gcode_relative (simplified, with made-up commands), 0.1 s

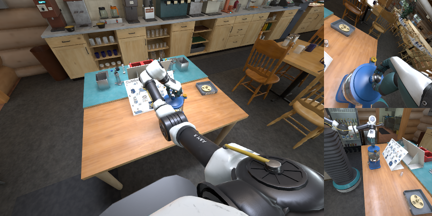R 557 -344 317, 0 0 -100, -35 -94 0, 23, tips 14 27 124, 23 66 125, 6 64 125, -10 43 56, -22 42 51. Base. Head -25 48. Camera 63 -36 839, 61 -28 -74, -42 -91 0

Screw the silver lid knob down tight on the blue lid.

G91 G1 X0.8 Y0.1 Z0.3 A0.0 B0.0 C0.0 S8.6
M100 (thumb) -1.0 -5.5 1.6
M100 (index) 0.5 2.6 0.1
M100 (middle) 0.0 3.3 1.0
